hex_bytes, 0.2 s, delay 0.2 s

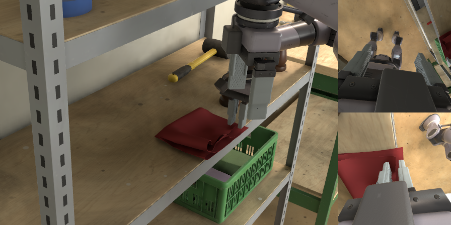R 208 643 1137, 0 100 0, 84 0 -54, 19. L 141 358 716, 0 100 0, -18 0 98, 94. Camera 1621, 2 48 88, 100 -5 0

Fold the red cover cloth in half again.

76068D70D8097FE8019BA800800800800800800000
